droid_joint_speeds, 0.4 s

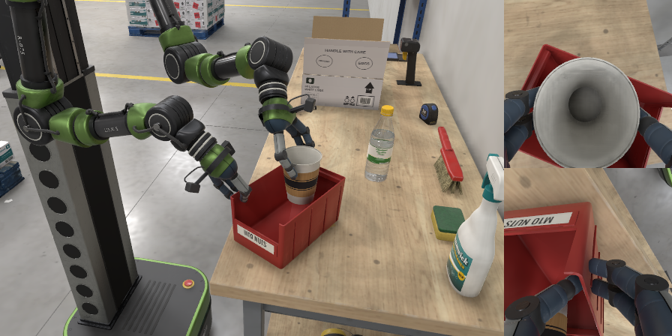R joints 9 -17 123 0 -52 -147, 478 -238 110, 34 29 -89, -82 55 -14, 0, tips 0 -7 145, 12 8 146, -12 8 146. L joints -36 26 85 28 -73 104, 599 -186 183, 45 -10 -89, -22 -98 0, 75, tips 0 46 145, 12 -47 147, -12 -46 147. Torso joints 771. Camera 663 -957 642, -18 83 -53, 98 21 -1

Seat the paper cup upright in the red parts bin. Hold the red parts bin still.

[0.00, 0.00, 0.00, 0.00, 0.00, 0.00, 1.00, 0.000, 0.000, 0.000, 0.000, 0.000, 0.000, 0.000, 0.000, 0.000, 0.00, -0.04, -0.31, 0.08, 0.30, -0.19, 0.42, 0.000, 0.000, 0.000, 0.000, 0.000, 0.000, 0.000, 0.000, 0.000, 0.000]
